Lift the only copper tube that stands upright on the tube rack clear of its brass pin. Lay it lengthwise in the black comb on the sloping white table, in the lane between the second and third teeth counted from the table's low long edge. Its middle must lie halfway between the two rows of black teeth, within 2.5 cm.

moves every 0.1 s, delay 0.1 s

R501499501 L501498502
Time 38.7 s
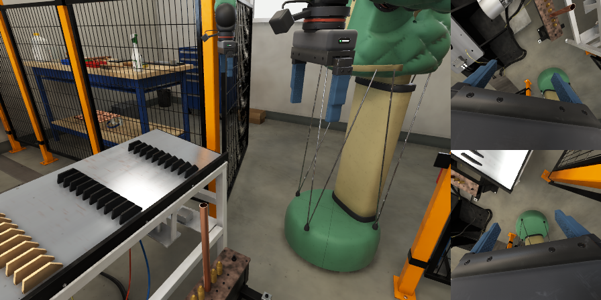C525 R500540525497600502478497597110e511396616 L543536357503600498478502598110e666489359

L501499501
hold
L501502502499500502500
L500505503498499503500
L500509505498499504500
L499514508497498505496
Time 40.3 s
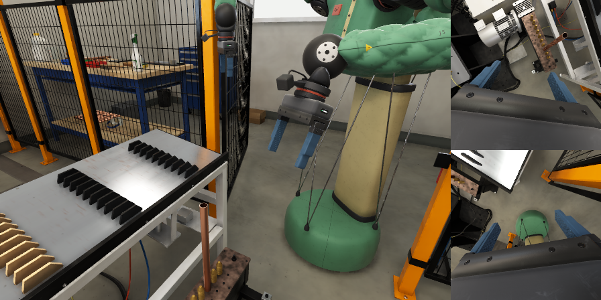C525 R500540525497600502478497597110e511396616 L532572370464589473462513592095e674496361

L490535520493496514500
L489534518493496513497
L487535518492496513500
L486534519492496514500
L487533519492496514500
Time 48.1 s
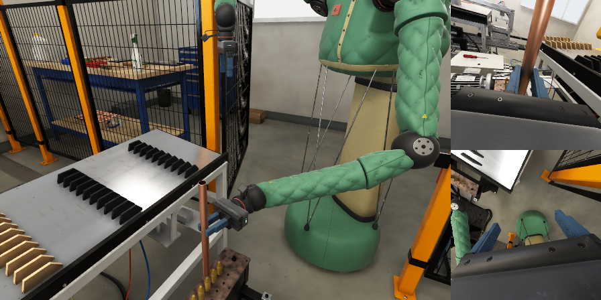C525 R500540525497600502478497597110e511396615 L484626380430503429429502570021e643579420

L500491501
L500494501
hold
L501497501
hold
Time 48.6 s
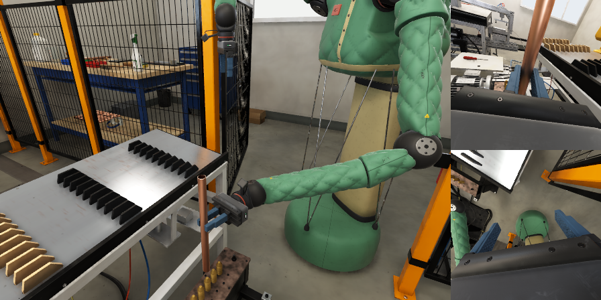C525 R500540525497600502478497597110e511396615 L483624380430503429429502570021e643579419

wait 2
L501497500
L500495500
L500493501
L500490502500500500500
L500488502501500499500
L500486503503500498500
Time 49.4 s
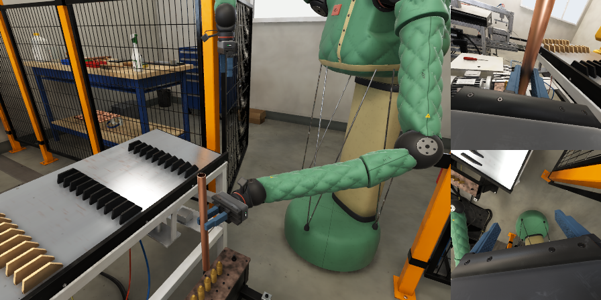C525 R500540525497600502478497597110e511396615 L483621380430504429429502570021e644578419

L499484504505499497500
L497483505507499496500
L496481506508499494500e493496495
L495479507510499493500
L494479509511499492500
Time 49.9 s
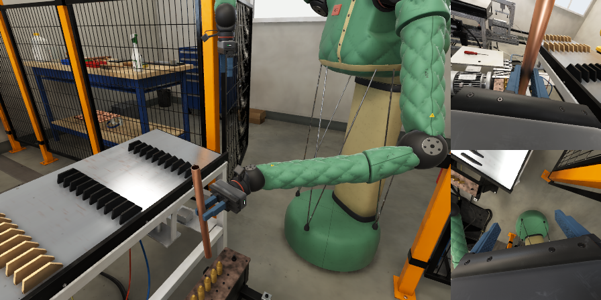C525 R500540525497600502478497597110e511396615 L482615382432518429428500569021e645577416

L493479511512499492500
L492479512513499492500
L490479513513499491500
L489480513513499491500
L488481514513499491500e471492496
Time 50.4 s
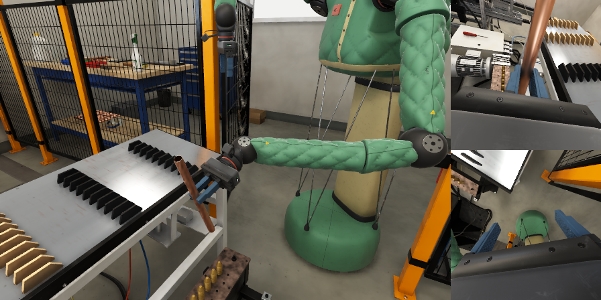C525 R500540525497600502478497597110e511396615 L478606389438544435426496567021e638574413

L486481515513499491500
L486483516513499491500
L486485517513499491500
L486486518513499491500
L485487519513499491500
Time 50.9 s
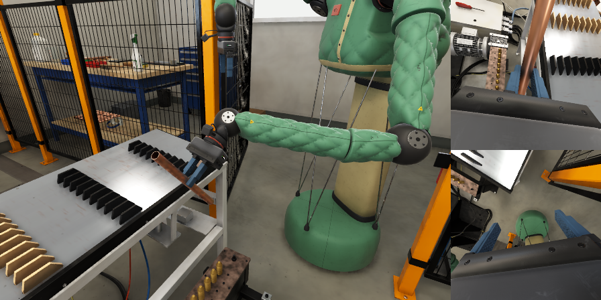C525 R500540525497600502478497597110e511396615 L471599398449568448424492564021e624571413

L485488519512499491500
L484488520513499491500e460492511
L484491520513499491500
L483492520513499491500
L483495520513499491500
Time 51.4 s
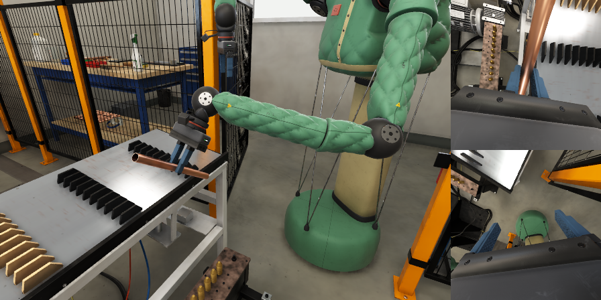C525 R500540525497600502478497597110e511396615 L463595409463586466421490561021e606568419

L484496520513499491500
L484499521513499491500
L483502520512499491500
L483504521513499491500
L484505520512499491500
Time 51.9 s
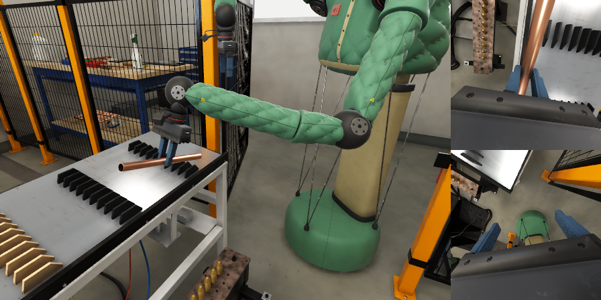C525 R500540525497600502478497597110e511396615 L454596421480598490418489557021e588563428

L484508520512499492500
L484511519511499493500
L486512516508499494500
L487512513505499497500
L489513512502500499500
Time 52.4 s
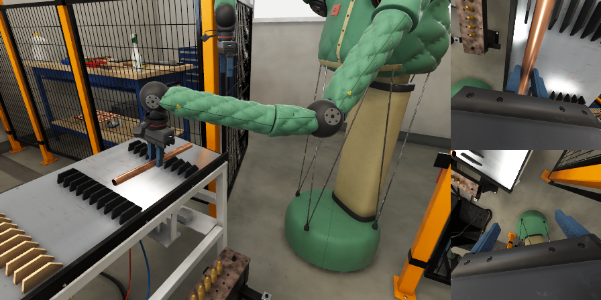C525 R499540525497600502478497597110e511396615 L446603431492599507416490553021e575558438

L490512510
L492512509
L494511507
L496510505
L496507504
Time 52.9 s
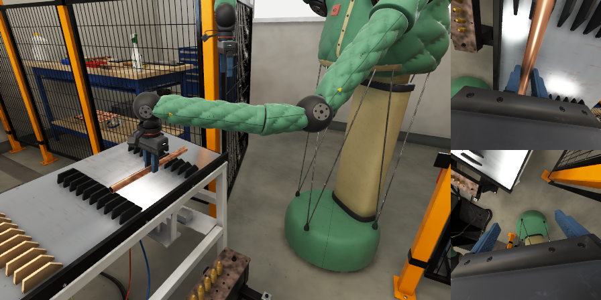C525 R500540525497600502478497597110e511396615 L442610435493599507416490554021e571557442

L498505504
L498503503
L500501502
hold
hold
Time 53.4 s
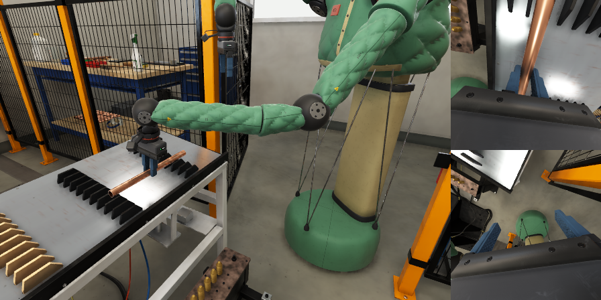C525 R500540525497600502478497597110e511396615 L440613436493599507416490554021e570557443

hold
L501498501
L500499501
L500500501
L501501501501500500500
L501504502
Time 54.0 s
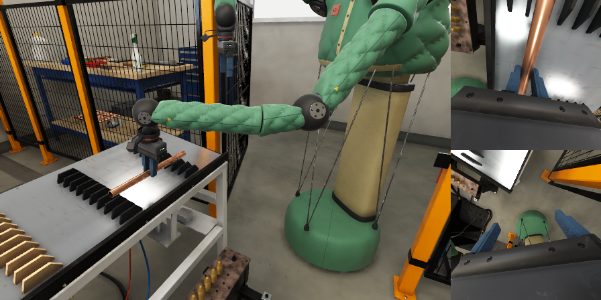C525 R500540525497600502478497597110e511396615 L440614436493599507416490554021e570557443

L501507502
L500509502500499499500
L500510501
L499510502500500500500
L500511501
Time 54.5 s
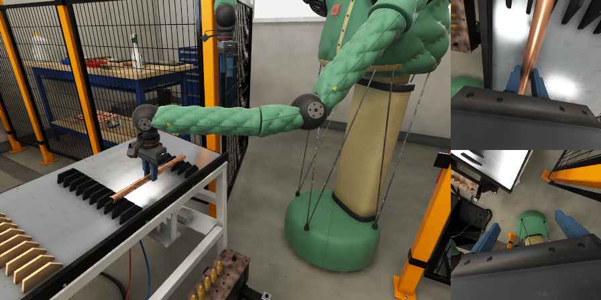C525 R500540525497600502478497597110e511396615 L440619436494599508416490553021e569557445

L500511502
L500510502
L500509502
L500507501
L500505500
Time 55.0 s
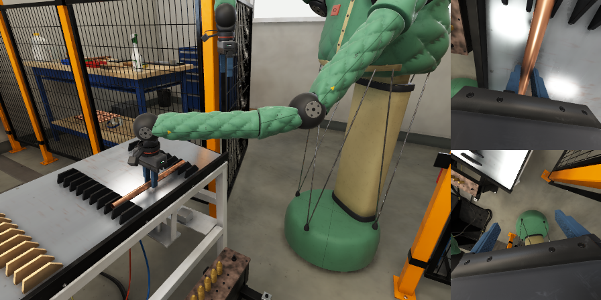C525 R500540525497600502478497597110e511396615 L439626437494599508416490553021e568557447

L501502500
L501500500
hold
hold
L501498501
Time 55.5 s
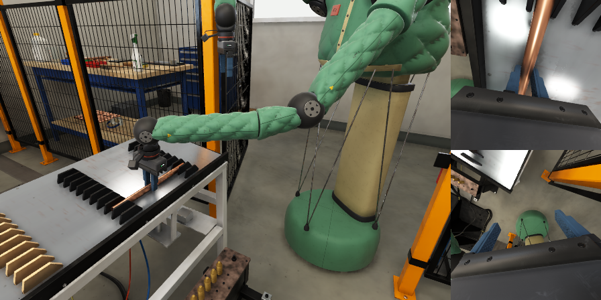C525 R500540525497600502478497597110e511396615 L439628437493599508416490553021e567556447

hold
hold
L501498500500500500525
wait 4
L502497501
L502494500
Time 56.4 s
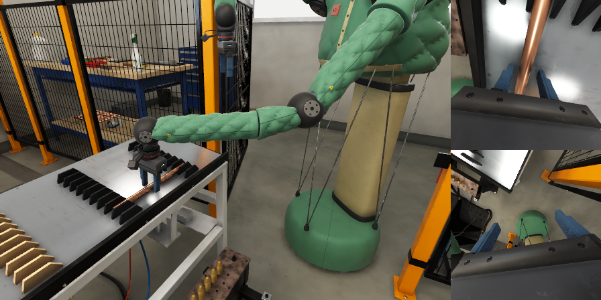C525 R500540525497600502478497597110e511396615 L439628437493599508416490553046e567556447

L502489500
L503484499500500500506e493491497
L505478499
L507472498500500500522
L509468499
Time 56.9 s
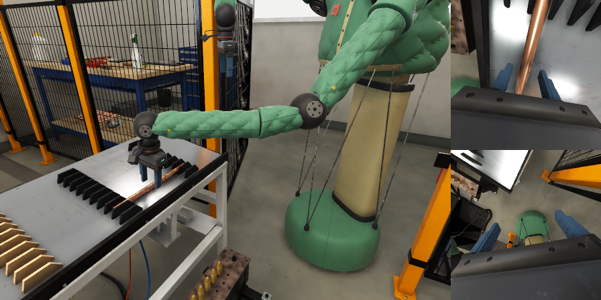C525 R500540525497600502478497597110e511396615 L440621436493599508416490553063e570557444

L510465498501500500519
L512464499
L515465499500500500519
L518467498
L519467497
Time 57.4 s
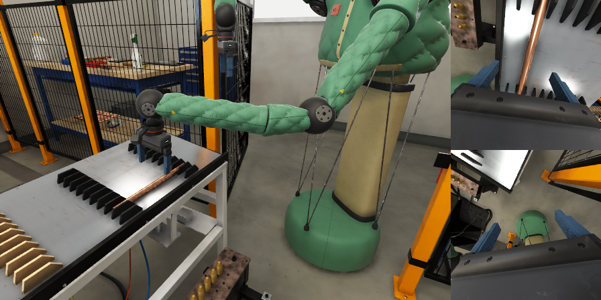C525 R500540525497600502478497597110e511396615 L447602435493599508416490553110e576560439

L521467498
L522470498
L522473498e507500489
L521477499
L518482499
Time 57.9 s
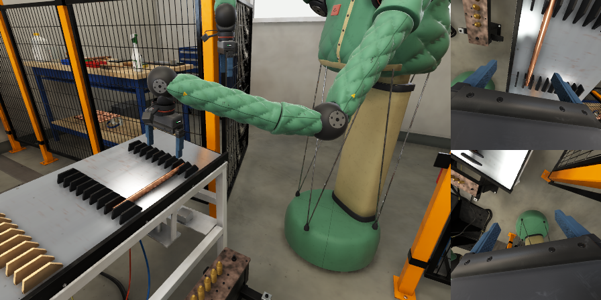C525 R500540525497600502478497597110e511396615 L457588434493599508416490553110e583562433

L514486500
L509491501
L505494501
L502497501
hold
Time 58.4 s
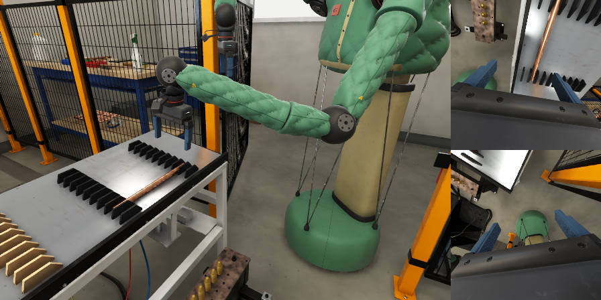C525 R500540525497600502478497597110e511396615 L462584433493599508416490553110e585563431

hold
hold
hold
L501498501
hold
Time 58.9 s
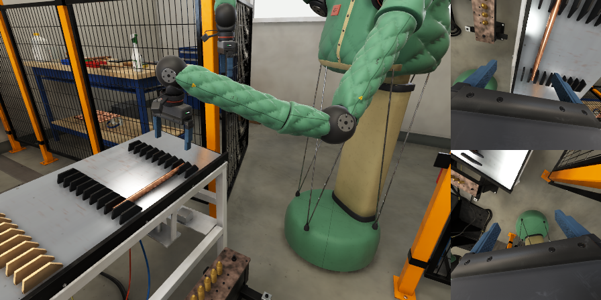C525 R500540525497600502478497597110e511396615 L462584433493599508416490553110e585563431

hold
hold
hold
hold
hold
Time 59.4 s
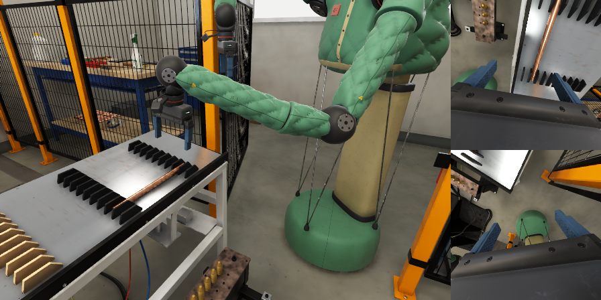C525 R500540525497600502478497597110e511396615 L462584433493599508416490553110e585563431

done
